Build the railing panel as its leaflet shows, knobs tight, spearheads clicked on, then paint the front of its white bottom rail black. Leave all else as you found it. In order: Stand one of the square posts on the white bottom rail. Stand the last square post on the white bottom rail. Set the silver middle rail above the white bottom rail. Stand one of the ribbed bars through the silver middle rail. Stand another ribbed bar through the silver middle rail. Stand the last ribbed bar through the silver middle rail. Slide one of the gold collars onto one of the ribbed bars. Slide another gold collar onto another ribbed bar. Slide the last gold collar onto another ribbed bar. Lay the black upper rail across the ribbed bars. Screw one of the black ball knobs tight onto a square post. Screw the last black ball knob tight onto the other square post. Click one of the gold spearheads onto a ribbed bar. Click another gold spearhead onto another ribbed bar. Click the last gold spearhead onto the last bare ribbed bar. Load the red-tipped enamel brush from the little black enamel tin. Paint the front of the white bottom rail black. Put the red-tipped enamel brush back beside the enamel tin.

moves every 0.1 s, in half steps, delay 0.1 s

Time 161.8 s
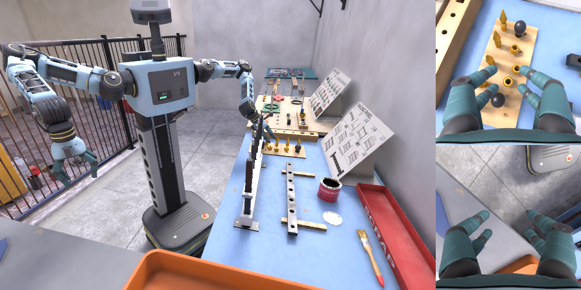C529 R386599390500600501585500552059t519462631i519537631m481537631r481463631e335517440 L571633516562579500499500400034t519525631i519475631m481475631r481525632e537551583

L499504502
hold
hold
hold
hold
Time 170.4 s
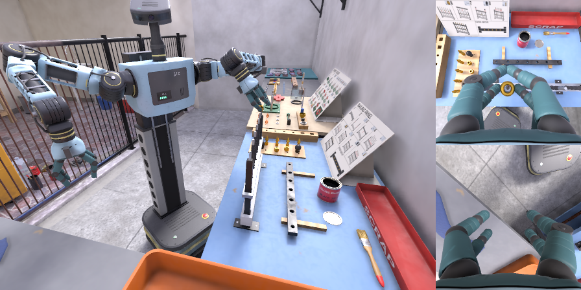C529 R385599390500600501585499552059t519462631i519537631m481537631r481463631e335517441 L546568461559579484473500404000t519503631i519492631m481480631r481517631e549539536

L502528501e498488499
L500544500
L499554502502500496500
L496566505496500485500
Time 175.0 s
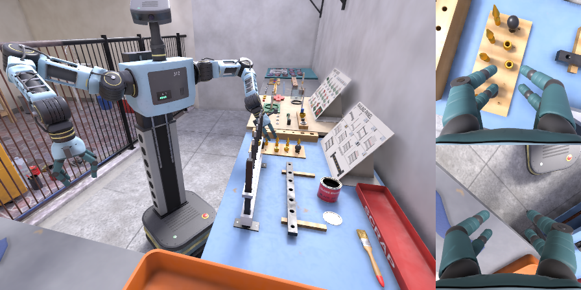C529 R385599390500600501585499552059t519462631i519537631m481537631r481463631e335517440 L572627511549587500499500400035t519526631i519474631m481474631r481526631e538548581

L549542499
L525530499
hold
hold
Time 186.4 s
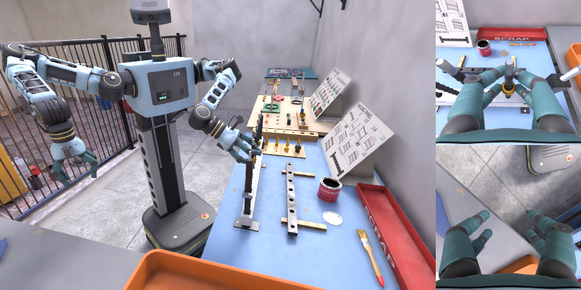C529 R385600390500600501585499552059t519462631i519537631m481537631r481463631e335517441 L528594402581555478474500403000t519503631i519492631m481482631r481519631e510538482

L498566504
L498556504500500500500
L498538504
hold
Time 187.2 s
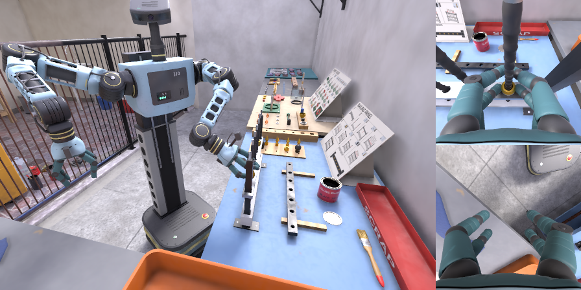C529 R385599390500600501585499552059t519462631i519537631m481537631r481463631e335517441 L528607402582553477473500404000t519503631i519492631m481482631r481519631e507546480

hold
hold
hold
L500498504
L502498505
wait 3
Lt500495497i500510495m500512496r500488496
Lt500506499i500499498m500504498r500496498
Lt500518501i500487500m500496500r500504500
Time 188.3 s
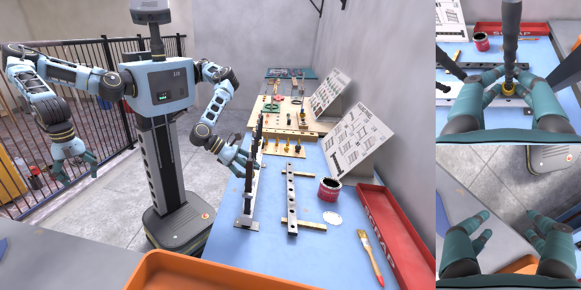C529 R385600390500600501585499552059t519462631i519537631m481537631r481463631e335517441 L528607402582553477473500404000t519504631i519492630m481482631r481519631e508546480

Lt500521501i500483501m500493500r500506500
Lm500492501r500506501
Li500491501m500495500
Li500496500r500502500
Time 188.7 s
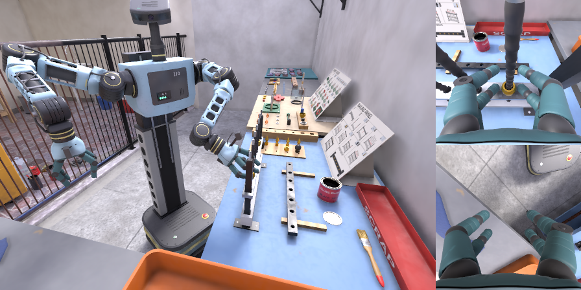C529 R385599390500600501585499552059t519462631i519537631m481537631r481463631e335517441 L528607402582553477473500404029t519523631i519478631m481476631r481524631e508546480

hold
L490498506
L475498510
L456500519
L437500530
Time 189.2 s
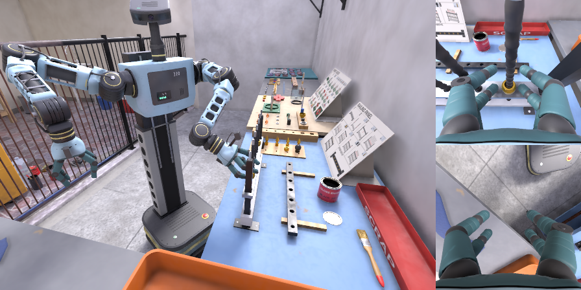C529 R385599390500600501585499552059t519462631i519537631m481537631r481463631e335517441 L527607403582553477473500404035t519526631i519475631m481474631r481526631e508546480

L437504548501500503500
L455506567503500508500
L483512592506500516500e566480534
L508518617507498523500e594478554
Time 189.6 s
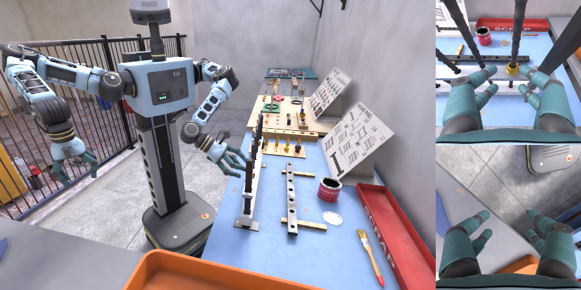C529 R385600390500600501585499552059t519462631i519537631m481537631r481463631e335517441 L517608409581554477473500404035t519526631i519475631m481474631r481526631e509544481

L527522639508498526500
L535524654509498528500
L539526663509498531500
L540528667511498532500
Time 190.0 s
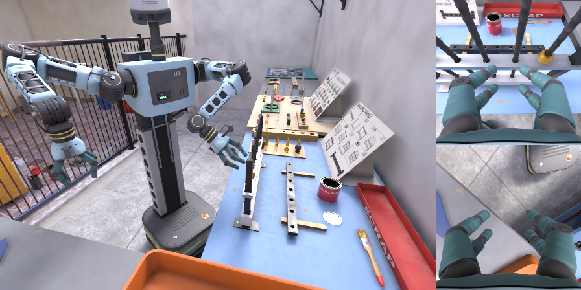C529 R385599390500600501585499552059t519462631i519537631m481537631r481463631e335516441 L520611427573564478472499404035t519526631i519475631m481474631r481526631e524540490

L540528667510498534500
L539530669511498532500
L541530668511498532500
L541530668511498532500
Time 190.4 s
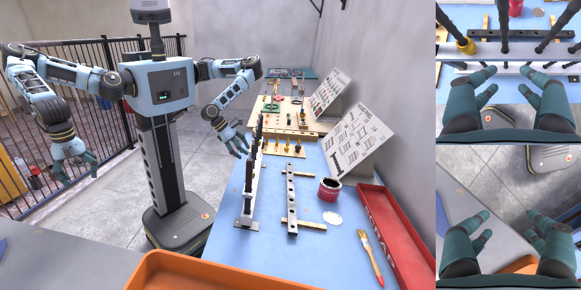C529 R385600390500600501585499552059t519462631i519537631m481537631r481463631e335516441 L526616453561577482472499404035t519526631i519475631m481474631r481526631e540538510

L541530668510498534500e545514697
L542528667510498534500e524540727
L548526663509498531500e495556746
L564522657508498526500e456556749
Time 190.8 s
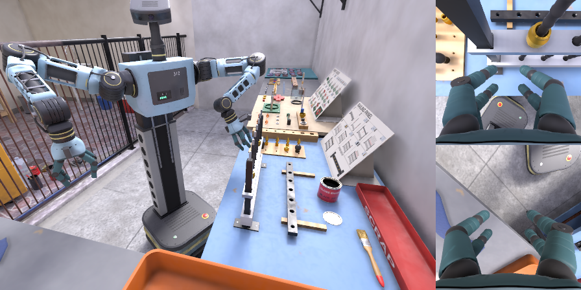C529 R385600390500600501585499552059t519462631i519537631m481537631r481463631e335517441 L532621478547587486473500404035t519526631i519475631m481474631r481526631e549539539

L588514644505498518500e426544733
L609506630e408530697
L627502610e412518646
L639502584
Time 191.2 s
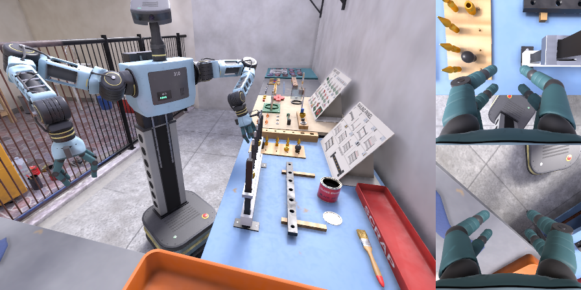C529 R385599390500600501585499552059t519462631i519537631m481537631r481463631e335517441 L542623498537592489473499404035t519526631i519474631m481474631r481526631e541547577

L649506558
L655512532
L657514515501500498500
L653516505
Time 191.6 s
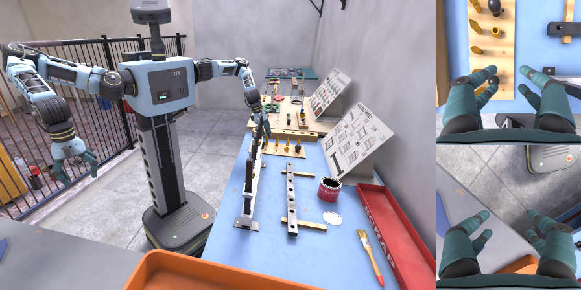C529 R385599390500600501585499552059t519462631i519537631m481537631r481463631e335517440 L566625512535593490473499404035t519526631i519474631m481474631r481526631e533548588

L641520501
L621526498
L590534497
L557538496
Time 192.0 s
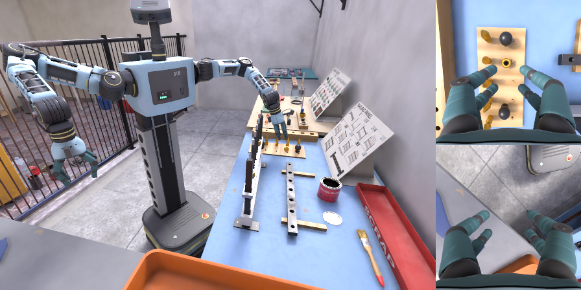C529 R386599390500600501585500552059t519462631i519537631m481537631r481463631e335516440 L588628512535593490473500404035t519526631i519474631m481474631r481526631e538547581

L530534497
L512522497
hold
hold
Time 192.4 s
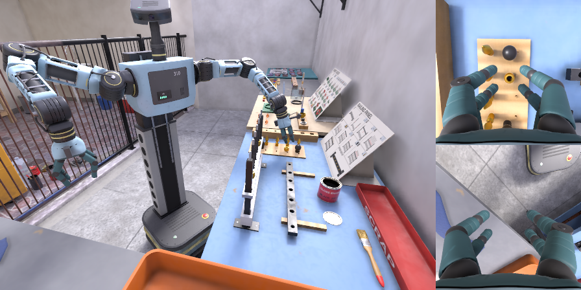C529 R386599390500600501585500552059t519462631i519537631m481537631r481463631e335516441 L596634512535593490473500404035t519526631i519474631m481474631r481526631e541547576

hold
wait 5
L498500499
hold
L498500499
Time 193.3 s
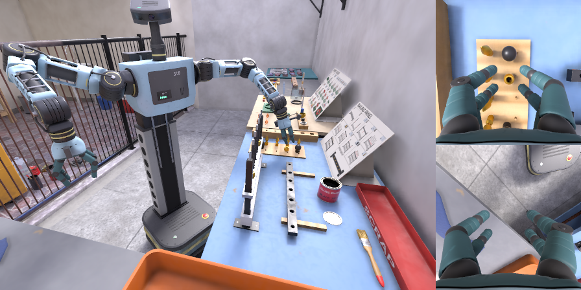C529 R386599390500600501585500552059t519462631i519537631m481537631r481463631e335516440 L596634512536593490473500404035t519526631i519474631m481474631r481526631e542547576

hold
hold
L501516498t500497499i500503499m500504499r500497499
L502532496t500494498i500509498m500509498r500492498
L504548495t500498500i500503500m500503500r500498500
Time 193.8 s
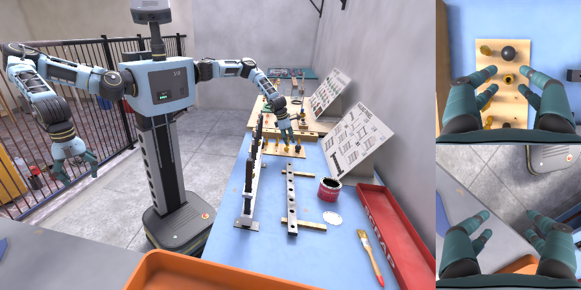C529 R385599390500600501585500552059t519462631i519537631m481537631r481463631e335516440 L596635511536593490473500404032t519524631i519476631m481476631r481525630e542548575

L506552496t500496499i500506499m500506499r500494499
L508552497t500502501i500496501m500496501r500503501
L505546498
L504532502t500503501m500496501
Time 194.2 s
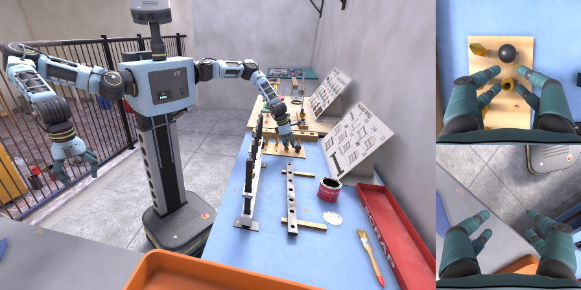C529 R386599390500600501585500552059t519462631i519537631m481537631r481463631e335516440 L597643511536593490473500404026t519522630i519479630m481479630r481521630e544549571

hold
L499506502
hold
hold
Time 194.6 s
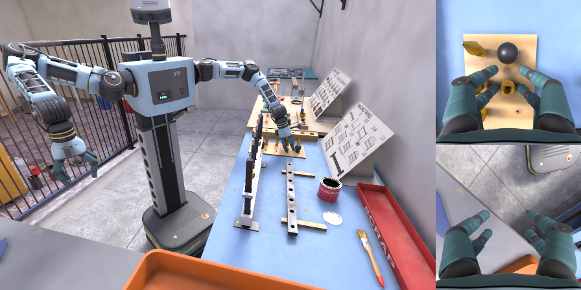C529 R385599390500600501585500552059t519462631i519537631m481537631r481463631e335516441 L598647510536593490473500404031t519524631i519476631m481476631r481524631e545550568

Lt500495500i500504500m500505500r500496500
hold
Lt500495500i500504500r500496500
Lt500495500i500504500m500505500r500496500
Lt500495500i500504500m500502500r500496500
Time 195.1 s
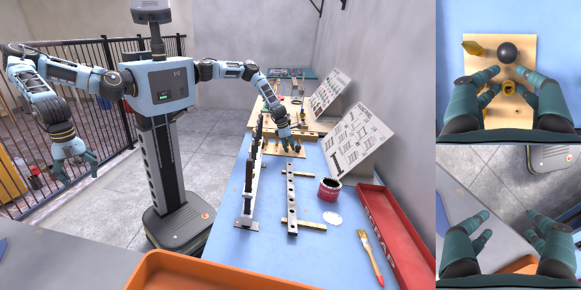C529 R385599390500600501585500552059t519462631i519537631m481537631r481463631e335516441 L598647510536593490473500404022t519519631i519480631m481480631r481521631e545550568

Lt500495500i500504500m500499500r500501500
Lt500495500i500504500m500499500
Lt500495500i500504501
Lt500495500i500504500
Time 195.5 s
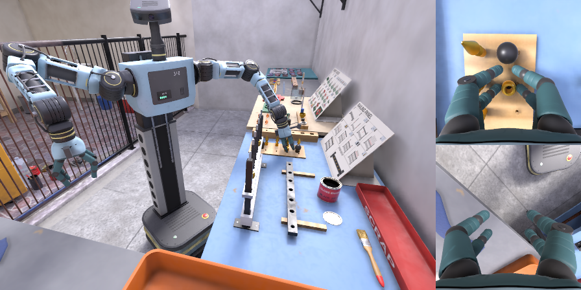C529 R385599390500600501585500552059t519462631i519537631m481537631r481463631e335516440 L598647510536593490473500404011t519512631i519484631m481480631r481522631e545550568

Lt500495500i500505500
Lt500495500i500505500
Lt500496500i500505500
Li500505500
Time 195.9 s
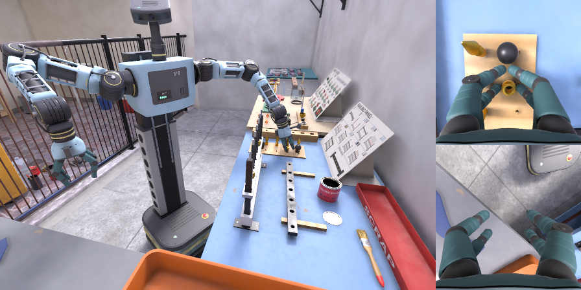C529 R385599390500600501585500552059t519462631i519537631m481537631r481463631e335516440 L598647510536593490473500404000t519506631i519490631m481480631r481522631e545550568

Li500505500
Lt500497499i500503499m500504499r500497500
Lt500494497i500508496m500510497r500491498
Lt500491495i500512493m500514495r500487496
Lt500491495i500513493m500514495r500486495
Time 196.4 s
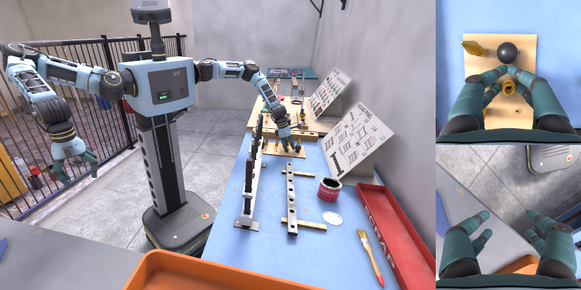C529 R385599390500600501585500552059t519462631i519537631m481537631r481463631e335516440 L598647510536593490473500404000t519505631i519492631m481482631r481521631e545550568

Lr500487496
hold
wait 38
L499498502
L499488502
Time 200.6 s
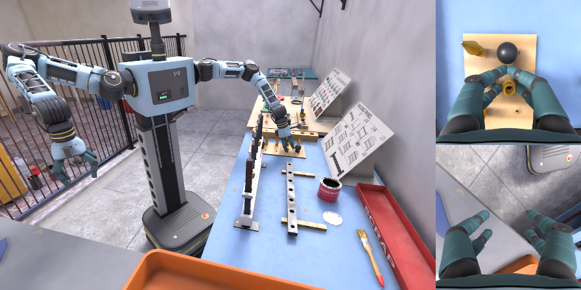C529 R385599390500600501585500552059t519462631i519537631m481537631r481463631e335516440 L598647510536593490473500404000t519504630i519493631m481483631r481521631e545550568

L499476502
L499460502
L499450502
L500450500
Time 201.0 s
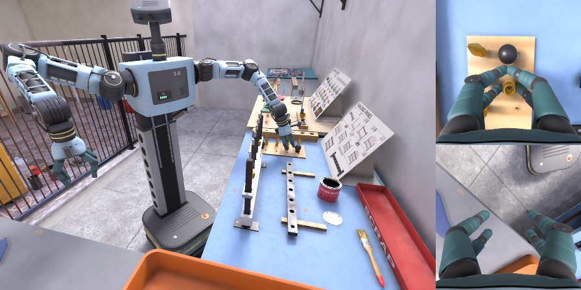C529 R386599390500600501585500552059t519462631i519537631m481537631r481463631e335516441 L598643511536593490473500404000t519504630i519493631m481483631r481520631e544550570

L500458500
hold
L497486501
L497494501
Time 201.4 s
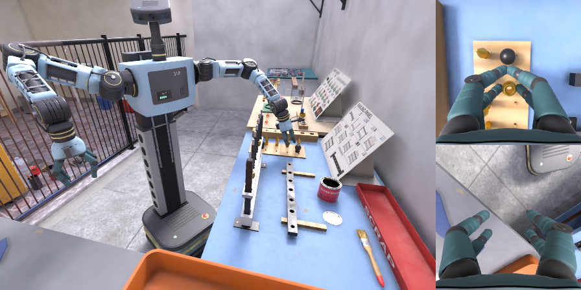C529 R386599390500600501585500552059t519462631i519537631m481537631r481463631e335516440 L598637510536593490473500404000t519504630i519493631m481483631r481520631e543548573

hold
hold
hold
L497480501
L496460500
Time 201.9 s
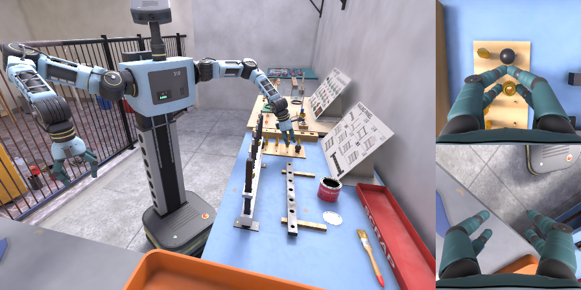C529 R386599390500600501585500552059t519462631i519537631m481537631r481463631e335516440 L598637510536593490473500404000t519504630i519493631m481483631r481520631e543548573

L488430497
L479404492
L464376487
L449354482
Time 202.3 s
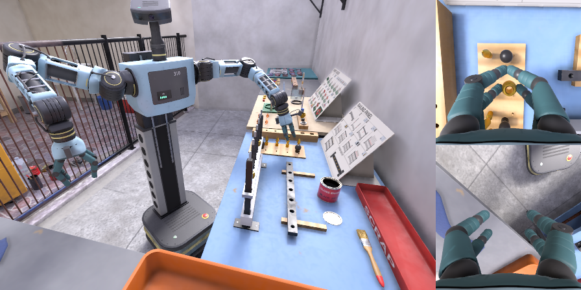C529 R386599390500600501585500552059t519462631i519537631m481537631r481463631e335516441 L596628510536593490473500404000t519504630i519493631m481483631r481520631e541547577

L437338479
L432330476
L430328475
L428328474
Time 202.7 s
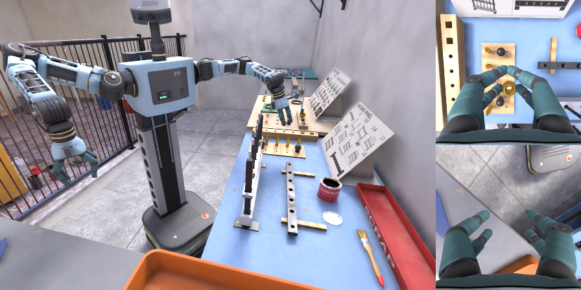C529 R385599390500600501585500552059t519462631i519537631m481537631r481463631e335516440 L587602506536593489473499404000t519504630i519493631m481483631r481520631e538545582

L425330466
L421338456e522460459
L418360434e532446438
L415386408e538432412
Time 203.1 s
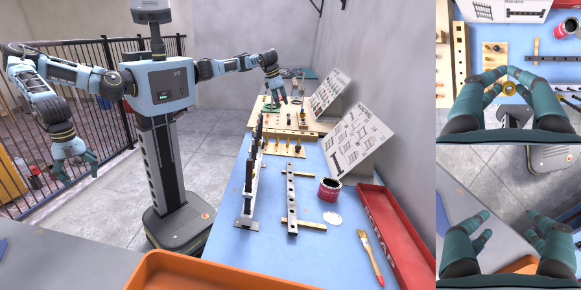C529 R386599390500600501585500552059t519462631i519537631m481537631r481463631e335516440 L575576500536593489473499404000t519504630i519493631m481483631r481520631e539542580

L416422384e538428388
L416454365e534428370
L418480352
L420496347
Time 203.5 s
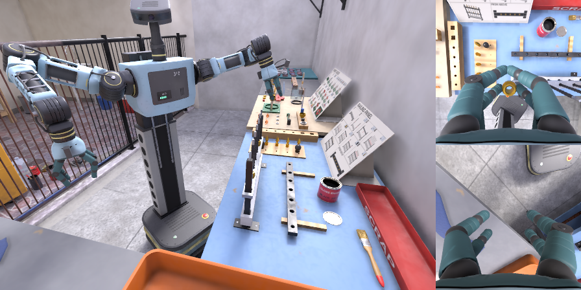C529 R386599390500600501585500552059t519462631i519537631m481537631r481463631e335517440 L563564483536593490473500404000t519504630i519493631m481483631r481520631e545531565

L422506343
L422510343
L422512343
L425512347
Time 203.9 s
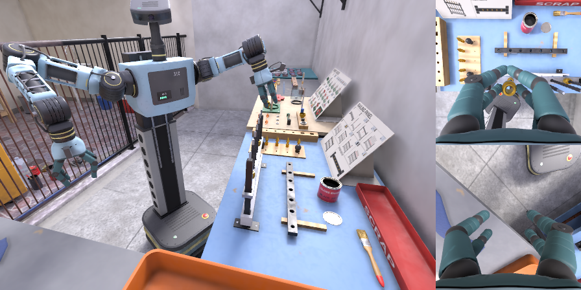C529 R385599390500600501585500552059t519462631i519537631m481537631r481463631e335517441 L552564459536593491474501403000t519504630i519493631m481483631r481520631e546524541

L431510361e456486361
L440510380
L456514412
L469518441
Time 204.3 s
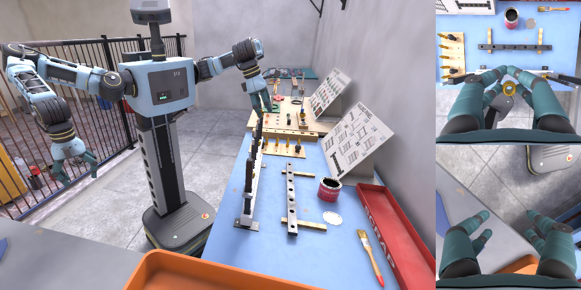C529 R385600390500600501585500552059t519462631i519537631m481537631r481463631e335517441 L541566437536593491474501403000t519504630i519493631m481483631r481520631e540521518

L484516468
hold
L497504496
hold
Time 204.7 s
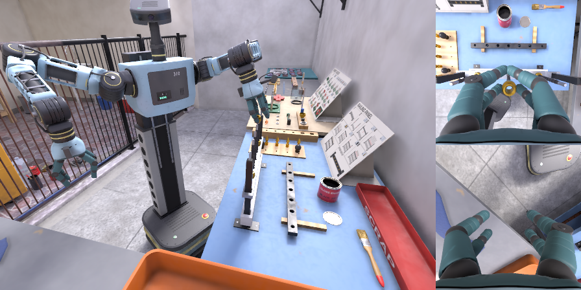C529 R385599390500600501585500552059t519462631i519537631m481537631r481463631e335517441 L538569431536593491474500404000t519504630i519493631m481483631r481520631e537522511

hold
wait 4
L502498505
hold
L502498505
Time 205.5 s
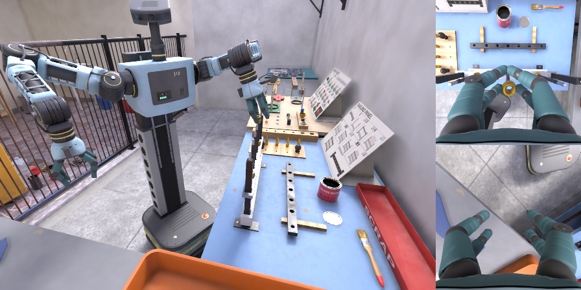C529 R385600390500600501585499552059t519462631i519537631m481537631r481463631e335517441 L538569431536593490473500404000t519504630i519493631m481483631r481520631e537522511

hold
hold
L499510506
L499522506
L501538507499500502500
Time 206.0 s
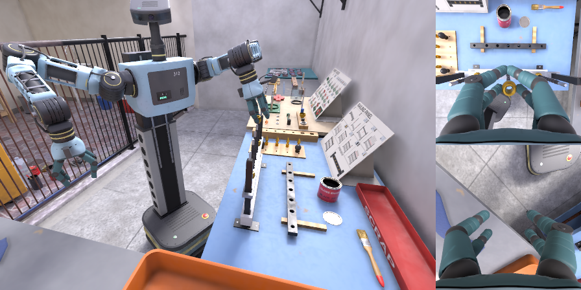C529 R385600390500600501585499552059t519462631i519537631m481537631r481463631e335517441 L538569431536593490473500404000t519504630i519493631m481483631r481520631e537522511

L500546504498500499500
L499548506496500494500
L496544505494500484500
L493542505491500472500
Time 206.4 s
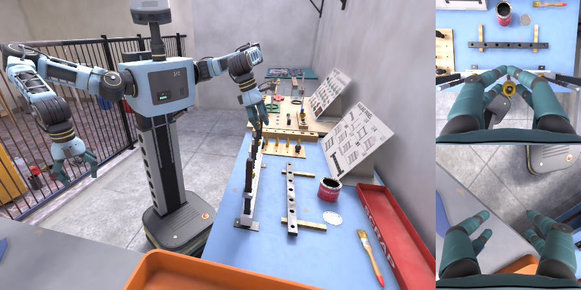C529 R385599390500600501585499552059t519462631i519537631m481537631r481463631e335517441 L539576432538592489473499404000t519504630i519493631m481483631r481520631e538525512

L493542505490500462500
L490544506488500456500
L490544506487500454500
L488544506488500452500
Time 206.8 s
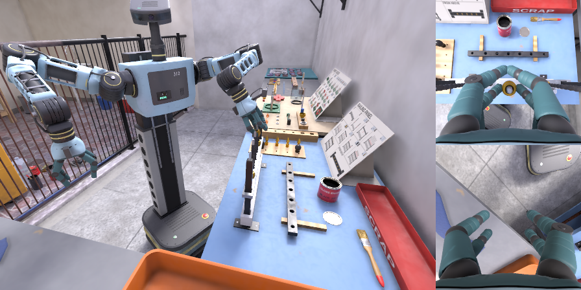C529 R385599390500600501585499552059t519462631i519537631m481537631r481463631e335517441 L538583432555582485474500404000t519504630i519493631m481483631r481520631e538525510

L488546506488500452500
L488546506488500452500
L488548506486500456500
L491552505490500466500
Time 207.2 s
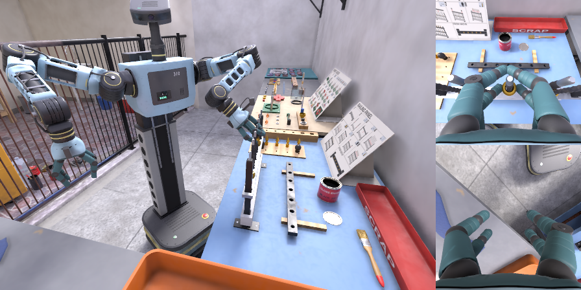C529 R385599390500600501585500552059t519462631i519537631m481537631r481463631e335517441 L537590432574564480474500404000t519504630i519493631m481483631r481520631e535527505

L494562504492502479500
L497570505m500512496
L500572504
L500564504
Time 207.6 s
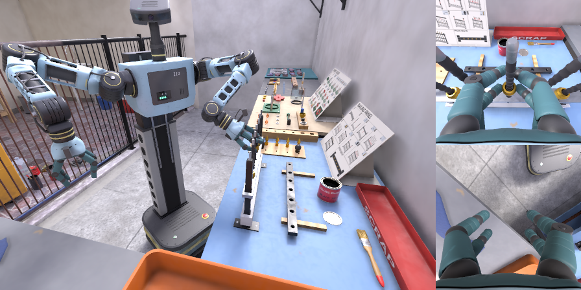C529 R385600390500600501585499552059t519462631i519537631m481537631r481463631e335517441 L536599432581554477473500404000t519504630i519493631m481483631r481520631e532532499

L500550504
L498532504
hold
hold
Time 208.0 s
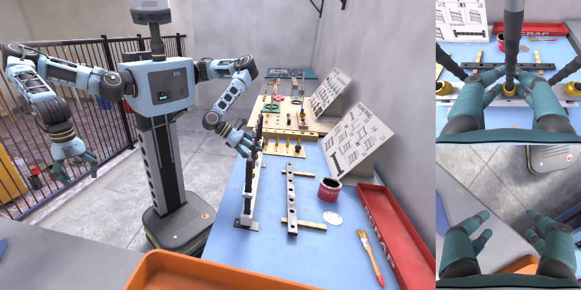C529 R385600390500600501585499552059t519462631i519537631m481537631r481463631e335517441 L536607432581554477473500404000t519504630i519493631m481483631r481520631e531537497

hold
hold
Lt500495497i500510495m500510496r500489496
Lt500506500i500499499m500503499r500495499
Lt500517501i500486500m500494500r500503500
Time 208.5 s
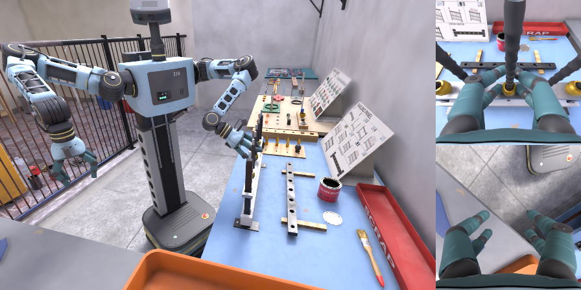C529 R385599390500600501585499552059t519462631i519537631m481537631r481463631e335517441 L536607433581554477473499404000t519504630i519493631m481483631r481520631e531537497

Lt500520501i500482501m500492501r500505501
Lm500492501r500506501
Lm500495500r500504500
Lr500502500
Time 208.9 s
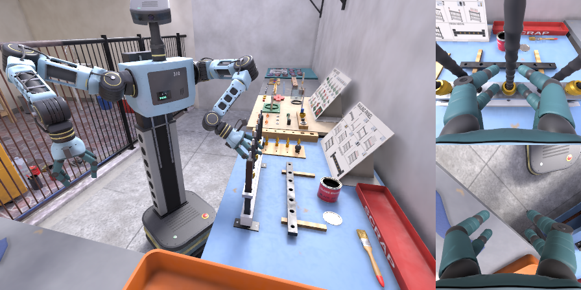C529 R385600390500600501585499552059t519462631i519537631m481537631r481463631e335517441 L536607433581554477473499404031t519524631i519477631m481476631r481525631e531538497

hold
L491498505
L476498508
L455494516
L435490520e477494478
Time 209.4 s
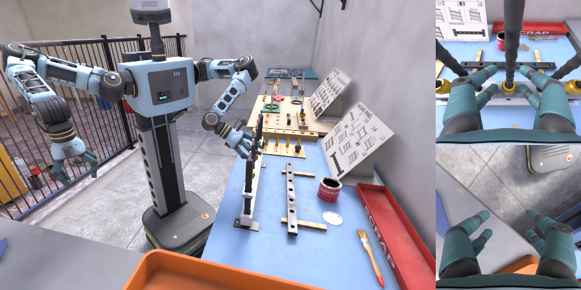C529 R385599390500600501585499552059t519462631i519537631m481537631r481463631e335517441 L535607433581554477473499404034t519525631i519475631m481474631r481526631e531538497

L431472520501494507500
L443446517501486521500
L464412511505478536500
L484382506505470549500
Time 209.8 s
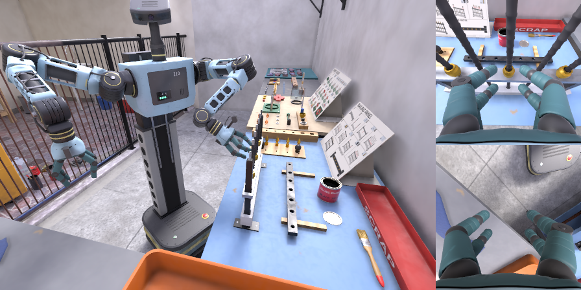C529 R385600390500600501585499552059t519462631i519537631m481537631r481463631e335517441 L525604435580556479475499403034t519525631i519475631m481474631r481526631e528536495

L496360503506466556500
L504348500506464563500e513430542
L512352497505462564500e507436537
L522368495501460563500e500440529
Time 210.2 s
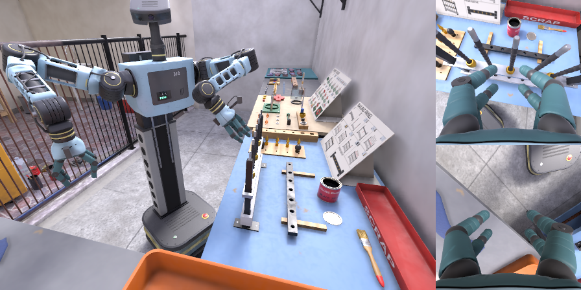C529 R385599390500600501585499552059t519462631i519537631m481537631r481463631e335517441 L523586436564576493492497400034t519525631i519475631m481474631r481526631e532528501

L537394491497456558500e499458521
L552422489492450554500
L564446486487446549500
L570464484486446547500
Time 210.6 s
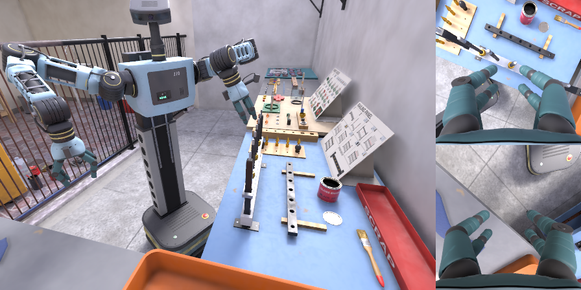C529 R385599390500600501585499552059t519462631i519537631m481537631r481463631e335517441 L527568435537593505516499401034t519525631i519475631m481474631r481526631e532520505

L569476486488450539500
L559484488490458531500
L541490493492470521500
hold
